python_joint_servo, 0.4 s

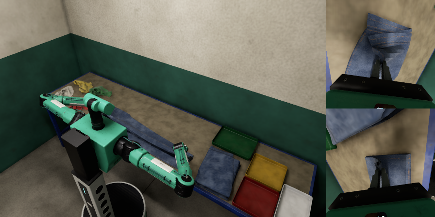R joints 68 97 -88 133 59 -55 -44, 429 -444 83, 43 0 -90, -90 -1 -43, 6. L joints 35 93 -53 132 59 -57 -40, 449 432 87, 43 0 -90, 90 1 43, 7. Torso joints 605. Base. Camera -583 -945 1470, 64 44 -63, 57 -82 0
right.servo_j([1.194, 1.685, -1.532, 2.326, 1.034, -0.965, -0.762])
right.gripper.move(0.006)
left.servo_j([0.613, 1.627, -0.933, 2.302, 1.038, -0.988, -0.700])
left.gripper.move(0.007)
torso.move(0.605)
base.move(0.000, 0.000, 0.000)

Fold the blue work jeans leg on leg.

right.servo_j([1.148, 1.739, -1.677, 2.372, 0.734, -0.789, -0.591])
right.gripper.move(0.008)
left.servo_j([0.528, 1.672, -1.053, 2.338, 0.724, -0.797, -0.494])
torso.move(0.602)
